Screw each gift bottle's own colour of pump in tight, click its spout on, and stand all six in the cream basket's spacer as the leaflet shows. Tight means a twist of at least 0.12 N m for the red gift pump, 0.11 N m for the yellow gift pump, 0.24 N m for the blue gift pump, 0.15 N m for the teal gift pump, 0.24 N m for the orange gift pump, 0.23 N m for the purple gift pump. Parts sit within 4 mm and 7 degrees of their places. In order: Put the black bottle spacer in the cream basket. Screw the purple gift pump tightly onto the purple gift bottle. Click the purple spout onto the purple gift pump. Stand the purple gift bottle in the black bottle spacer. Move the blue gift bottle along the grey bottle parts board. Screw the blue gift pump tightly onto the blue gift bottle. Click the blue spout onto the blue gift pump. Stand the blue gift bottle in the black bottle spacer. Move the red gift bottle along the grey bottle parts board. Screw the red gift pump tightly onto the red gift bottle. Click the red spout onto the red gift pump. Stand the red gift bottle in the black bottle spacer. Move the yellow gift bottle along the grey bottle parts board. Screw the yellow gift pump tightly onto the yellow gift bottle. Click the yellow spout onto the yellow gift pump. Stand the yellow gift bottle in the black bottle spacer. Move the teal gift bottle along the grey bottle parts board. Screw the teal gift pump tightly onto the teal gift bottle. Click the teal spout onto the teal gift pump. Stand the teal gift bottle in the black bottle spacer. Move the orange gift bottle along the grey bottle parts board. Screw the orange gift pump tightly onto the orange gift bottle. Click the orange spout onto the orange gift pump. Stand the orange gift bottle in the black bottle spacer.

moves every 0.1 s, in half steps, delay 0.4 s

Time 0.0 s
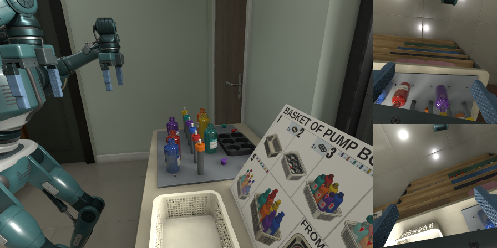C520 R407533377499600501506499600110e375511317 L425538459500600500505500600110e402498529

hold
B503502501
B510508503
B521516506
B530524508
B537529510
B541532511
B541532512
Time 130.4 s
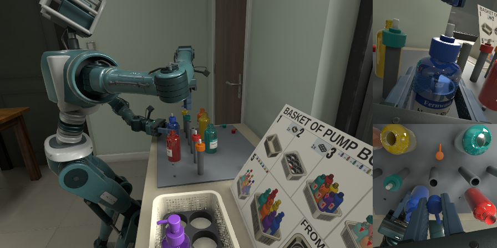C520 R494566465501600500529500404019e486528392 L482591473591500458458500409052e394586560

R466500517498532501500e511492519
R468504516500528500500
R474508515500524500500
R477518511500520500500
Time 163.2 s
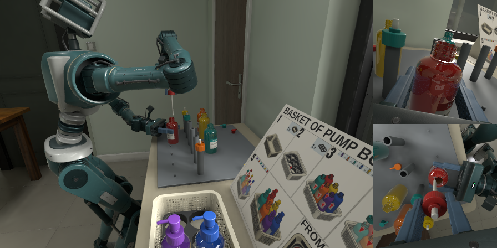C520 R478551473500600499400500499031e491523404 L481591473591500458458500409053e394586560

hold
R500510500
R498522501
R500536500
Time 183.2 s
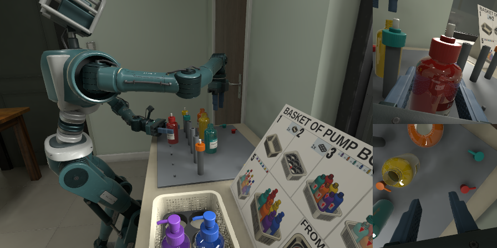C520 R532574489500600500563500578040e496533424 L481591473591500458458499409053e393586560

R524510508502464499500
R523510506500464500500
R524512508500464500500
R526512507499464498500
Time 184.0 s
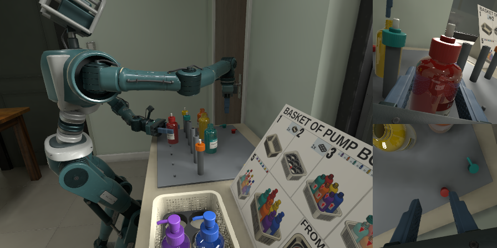C520 R543579493499600501511499599040e497532433 L481591473591500458458499409053e393586560

R523514506502466499500
R519528506502468499500
R515544504499470498500
R508556503499478498500
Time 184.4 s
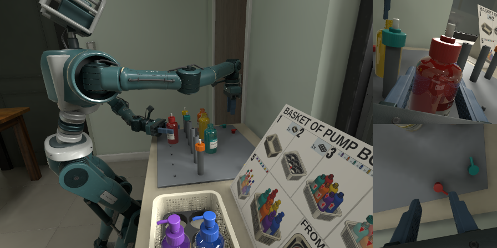C520 R549581494499600500485500599040e497532439 L481591473591500458458499409053e393586560

R504562500500486500500
R502556499500490500500
R500546500500492500500
R500534500500494500500
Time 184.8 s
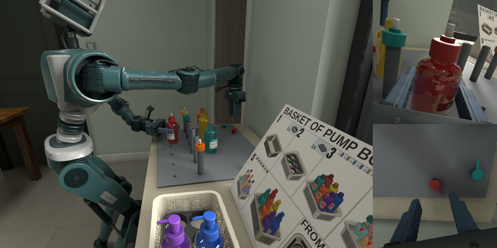C520 R552588495499600500463499593040e496533444 L481591473591500458458499409053e393586560

R498524501500496500500
R498512501
hold
hold
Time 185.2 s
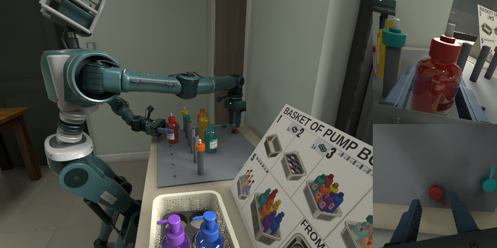C520 R552599495499600500456499590040e495538446 L481591473591500458458499409053e393586560

hold
R500504500
R500508500
R500514500
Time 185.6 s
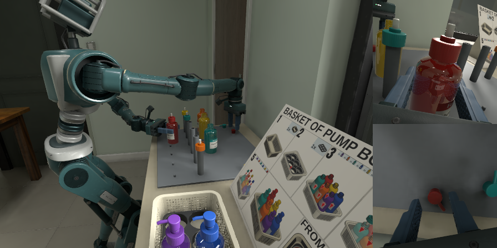C520 R552602495499600500455499589040e495540447 L481591473591500458458499409053e393586560

R500516500
R498518501
R498516501
R500514500
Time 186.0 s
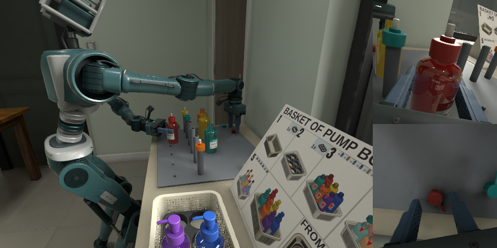C520 R552603495499600500455499589040e495540447 L481591473591500458458499409053e393586560

R503514501
R500512500
R500508500
hold
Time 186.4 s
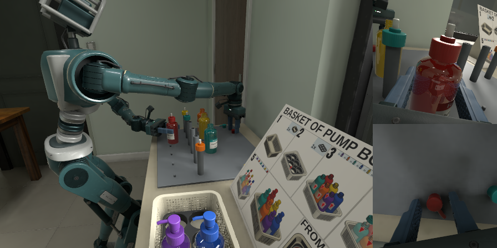C520 R552606495499600500455499589040e494541448 L481591473591500458458499409053e393586560

hold
hold
hold
R500502500500498500460
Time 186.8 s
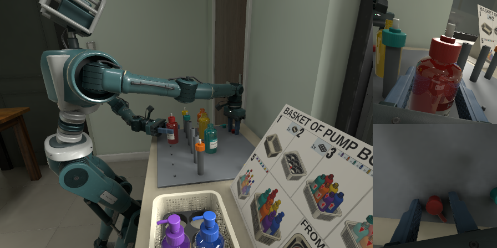C520 R552608495499600500455499589040e494542448 L481591473591500458458499409053e393586560

hold
R500502500500500500500
hold
hold
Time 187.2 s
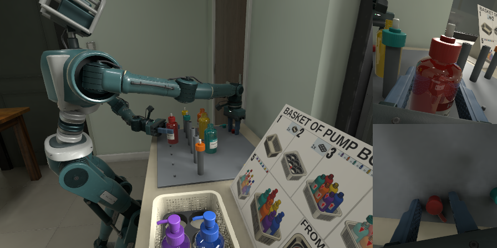C520 R552608495499600500455499589040e494542449 L481591473591500458458499409053e393586560

hold
hold
hold
R500490500
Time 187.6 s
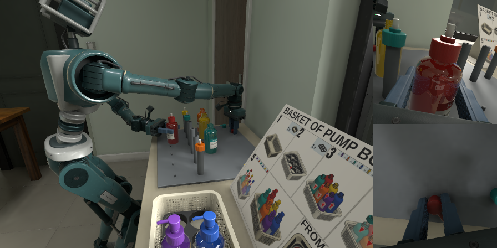C520 R552608495499600500455499589019e494542448 L481591473591500458458499409053e393586560

R500474500
R501454502
R500440500500504500500
R497432499500516500500
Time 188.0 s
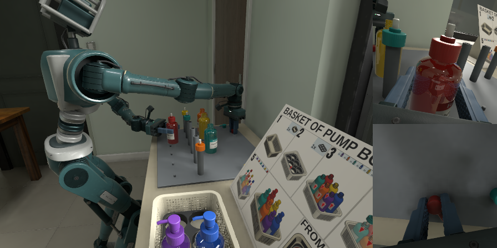C520 R552608495499600500455499589018e494542448 L481591473591500458458499409053e393586560

R496432497500528500500
R495436498500534500500
R493438499500534500500
R493440499500534500500
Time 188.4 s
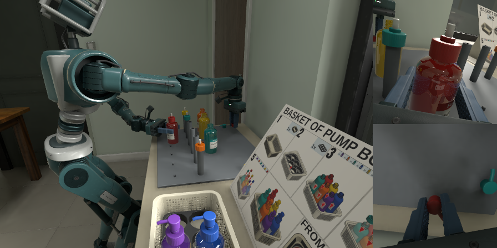C520 R552598495499600500457500590018e495539446 L481591473591500458458499409053e393586560

R493444499501534502500
R488450499501536502500
R482460495500536500500
R476474492500534500500
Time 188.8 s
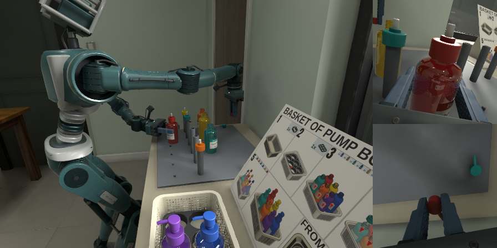C520 R551584495500600500481500598018e496533443 L481591473591500458458499409053e393586560

R469486491500534500500
R467492492500534500500
R466492490499536503500
R468492489499536503500
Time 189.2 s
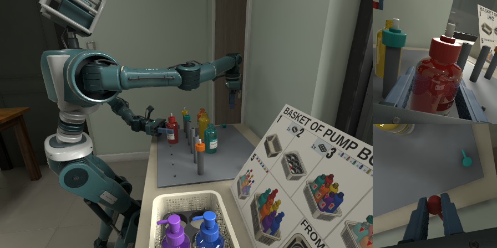C520 R548574494500600501507499600018e497529440 L481591473591500458458499409053e393586560

R469492491500536500500
R469492491500534500500
R466492490501534502500
R466492490501536502500
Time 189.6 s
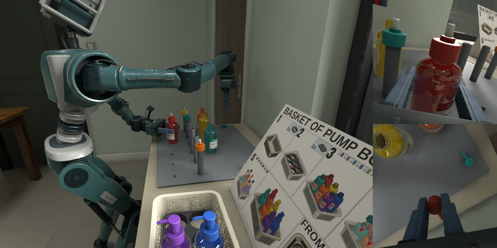C520 R542572492500600501529499596018e497529433 L481591473591500458458499409053e393586560

R466490490500536500500
R466492490500534500500
R466492490500534500500
R466492490500534500500
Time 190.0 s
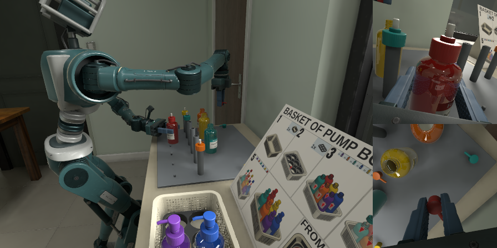C520 R534570490500600501556499583018e497530427 L481591473591500458458499409053e393586560

R466492490498536501500
R467494492499536503500
R469494491501536502500
R468492489500534500500e497492479
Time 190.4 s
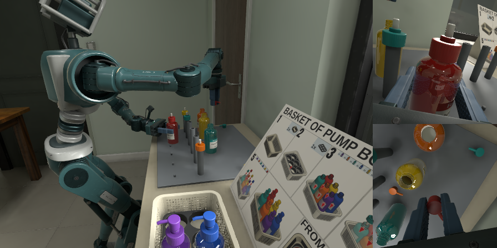C520 R527569488501600501575499566018e496530421 L481591473591500458458499409053e393586560

R466492490500534500500e497484479
R466494490500536500500
R468496489500536500500
R470498488501534502500
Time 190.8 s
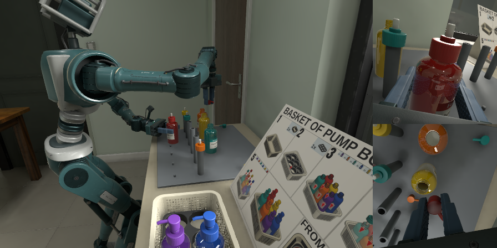C520 R520567486500600501590499544018e496531418 L481591473591500458458499409053e393586560

R469500491501534502500
R469500491500534500500
R466498490498536501500
R466498490498536501500
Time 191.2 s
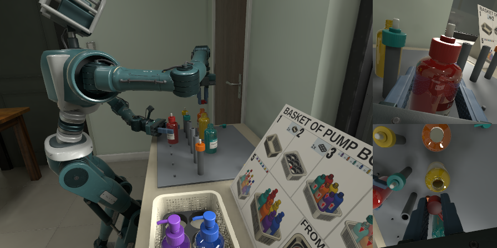C520 R513566484501600501597499523018e495529413 L481591473591500458458499409053e393585560

R468500489500534500500
R470500488500534500500
R471500490500534500500
R470500493500536500500
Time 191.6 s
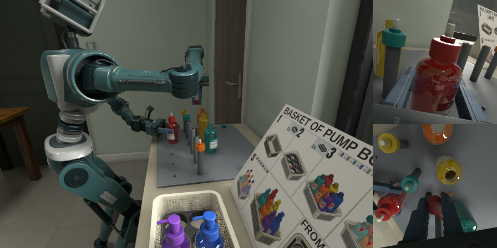C520 R505566481501600500600499493018e494529410 L481591473591500458458499409053e393585560

R469502491501536502500
R469502491501534502500e497492488
R469500491500534500500
R469496491500534500500
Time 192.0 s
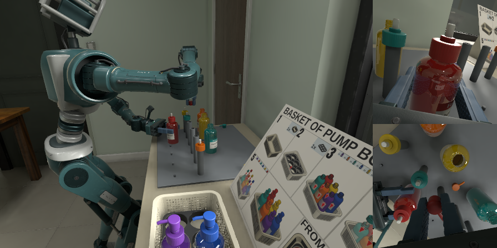C520 R499566479501600500595499468018e493529407 L481591473591500458458499409053e393585560

R469496491500536500500
R469498491498536501500
R471500490498534501500
R471500490500532500500
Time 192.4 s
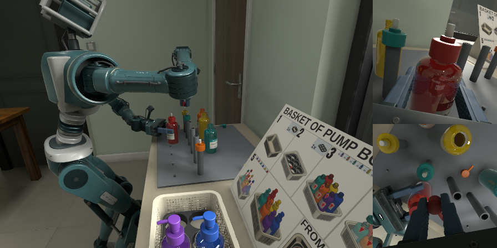C520 R492566477501600500583499445018e492528405 L481591473591500458458499409053e394586560

R471500490501532502500
R471504492501528502500
R476510496500524500500
R479518499500520500500
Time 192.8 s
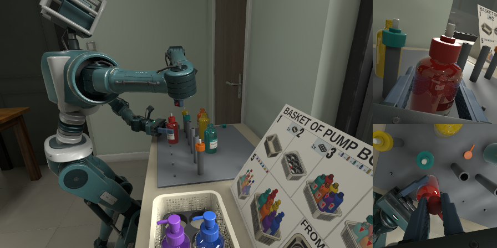C520 R486565475501600500569499427018e491528403 L481591473591500458458499409053e394586560

R485526501500516500500
R487526502500512500500
R490520503500508500500
R496510502500504500500
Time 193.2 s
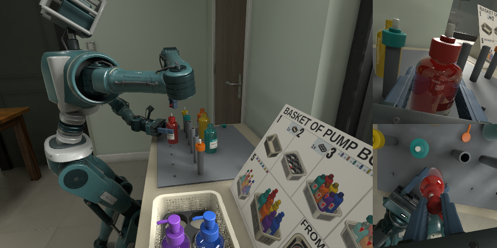C520 R480566474501600500552499414018e491528402 L481591473591500458458499409053e394586560

hold
hold
hold
R498500501
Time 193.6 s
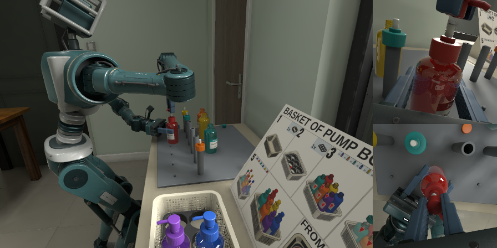C520 R477572474501600500543499410018e491530402 L481591473591500458458499409053e394586560

R499502503500498500500
R499506503
R498508501
R498508501
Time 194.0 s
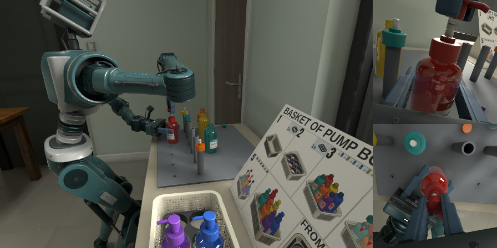C520 R477572474501600500543499410018e491530402 L481591473591500458458499409053e394586560

R500508500
R500508500
R500510500
R500510500
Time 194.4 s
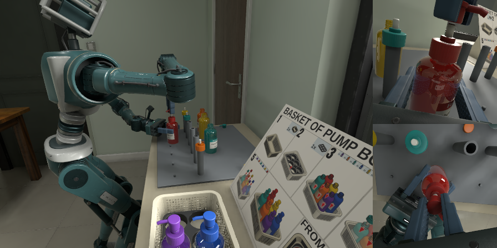C520 R477573475501600500544499410018e491530402 L481591473591500458458499409053e394586560

R500510500
R500508500
R500508500
R500510500
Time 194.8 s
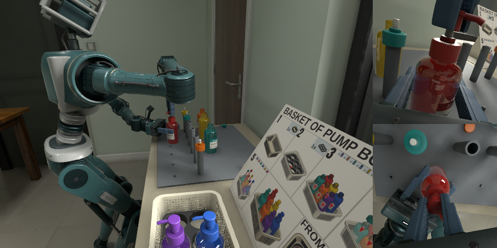C520 R477575475501600500544499410018e491531402 L481591473591500458458499409053e394586560

hold
R501510502
hold
hold
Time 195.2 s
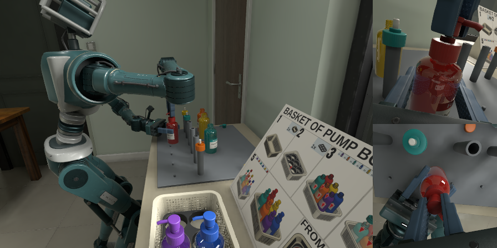C520 R477576475501600500544499410018e490532402 L481591473591500458458499409053e394586560

R498506501
R498502501
R498500501
R500496500
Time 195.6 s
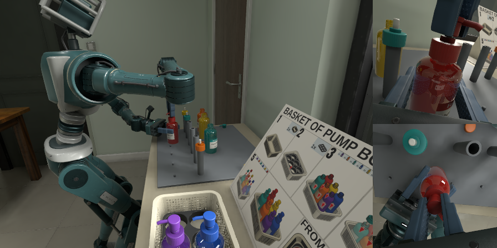C520 R477576475501600500544499410018e491532402 L481591473591500458458499409053e394586560

R500494500
hold
hold
R499496503
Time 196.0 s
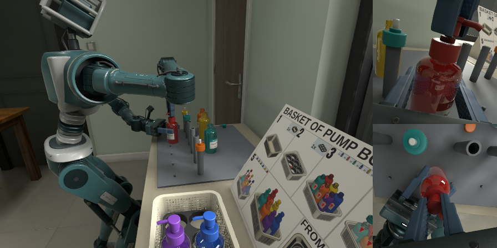C520 R477576475501600500543499410018e491532402 L481591473591500458458499409053e393586560

hold
hold
R500498500
R500500500500500500523
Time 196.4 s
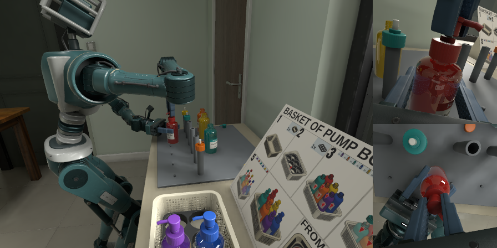C520 R477575474501600500544499410018e491532402 L481591473591500458458499409053e394586560

R500502500
hold
hold
R500500500
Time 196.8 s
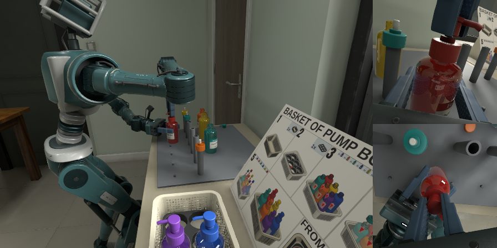C520 R477575475501600500544499410018e491531402 L481591473591500458458499409053e393586560

hold
hold
R500506500
R500512500
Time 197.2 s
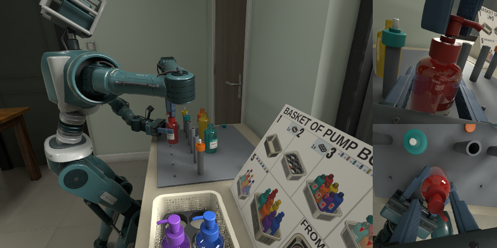C520 R477575475501600500544499410041e491532402 L481591473591500458458499409053e394586560

R499520498
R499524498
R500522500
R500518500
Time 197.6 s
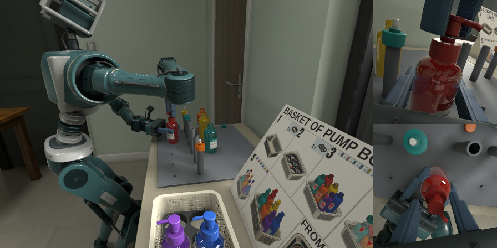C520 R477576475501600499543499410041e491532402 L481591473591500458458499409053e394586560

R500514500
R500508500
R500504500
hold
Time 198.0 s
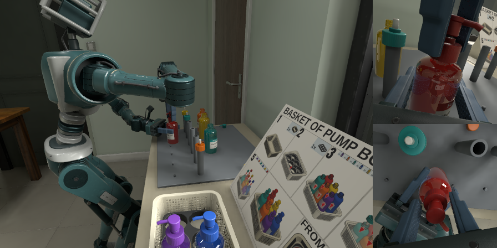C520 R477581475501600499544499410041e490533402 L481591473591500458458499409053e394586560

hold
hold
hold
R503500501500500500460
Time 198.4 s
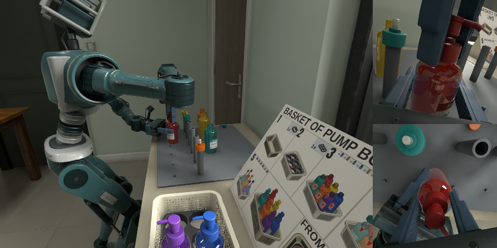C520 R477582475501600499543499410041e490534401 L481591473591500458458499409053e394586560

R503500501500500500460
R500500500500500500462
R500500500
L500500500500500500527
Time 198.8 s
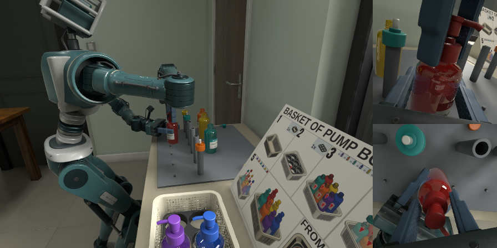C520 R477582475501600499544499410041e490534401 L481591473591500458458499409053e394586560

hold
hold
hold
hold
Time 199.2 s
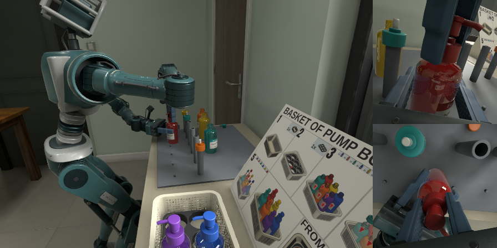C520 R477582475501600499543499410031e490534401 L481591473591500458458499409053e394586560

hold
R500498500
R500488500
R500474500
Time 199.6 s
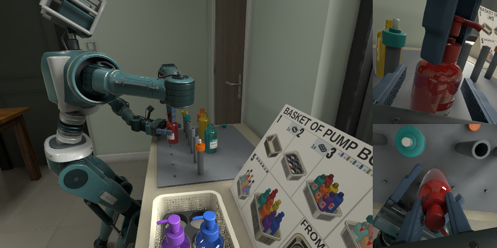C520 R477582475501600499543499410031e490534401 L481591473591500458458499409080e394586560

R500458500
R500444500
R499430498500502500500e504468505
R500420496500506500500
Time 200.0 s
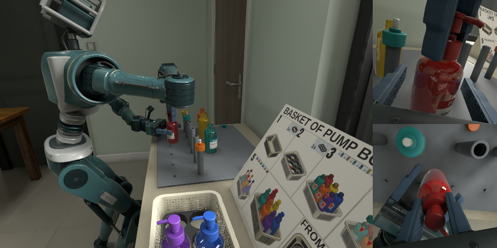C520 R477581474501600499543499410031e490534401 L481591473591500458458499409080e394586560

R502414495500508500500
R505416488500510500500e499460498
R507436463500510500500e483460466
R509462436500512500500
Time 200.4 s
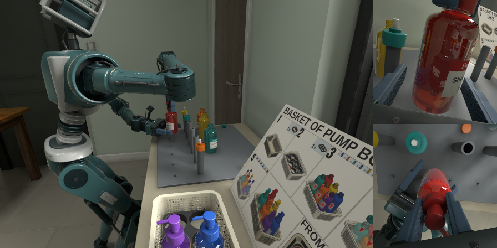C520 R477568474501600500542499409031e491530402 L481591473591500458458499409080e394586560

R509484418500512500500
R509494413498510501500
R508498412498510501500
R507500410498510501500
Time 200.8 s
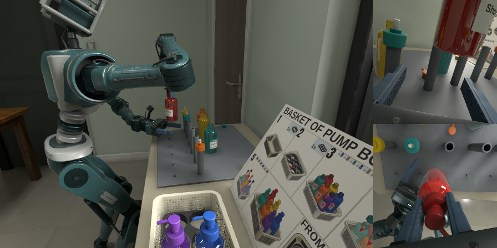C520 R478553469501600500536499407031e490521400 L481591473591500458458499409080e393586560

R509500409500510500500
R510500411500510500500
R510500411500510500500
R511498410498510501500
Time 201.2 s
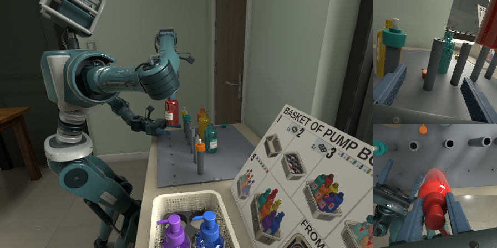C520 R480552450501600500528500404031e478522382 L481591473591500458458499409080e393586560

R511498414498510501500
R513500418499510498500e421498465
R517502416499512498500e413480469
R518504415500512500500e415462477
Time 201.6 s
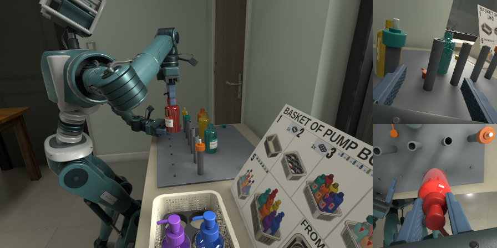C520 R481552433501600500522500402031e460524367 L481591473591500458458499409080e393586560

R518504415500512500500e416452483
R518504415500510500500e425444492
R522502413499512498500e439450499
R523500415497512499500
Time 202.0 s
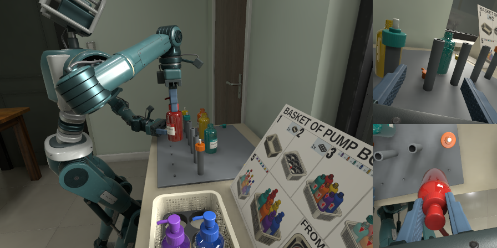C520 R484552412501600500513500401031e442523359 L481591473591500458458499409080e393585560

R523498415497512499500
R520500414500512500500
R520502414500512500500
R523504415499514498500
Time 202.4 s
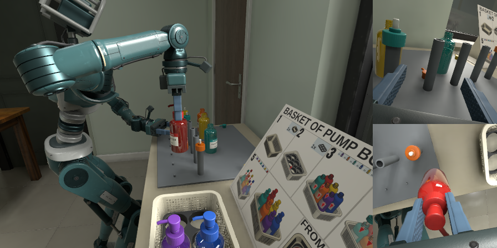C520 R488553394501600500504500400031e426513357 L481591473591500458458499409080e393586560

R526502416499518498500e504504500
R525500419498520501500
R525500419498522501500
R525506423500522500500
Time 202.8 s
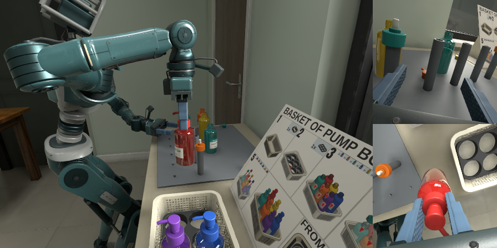C520 R493554376500600500495500400031e422511357 L481591473591500458458499409080e393586560

R519526439499516498500
R513548458497510499500
R506558479e503516496
R501558493500502500500
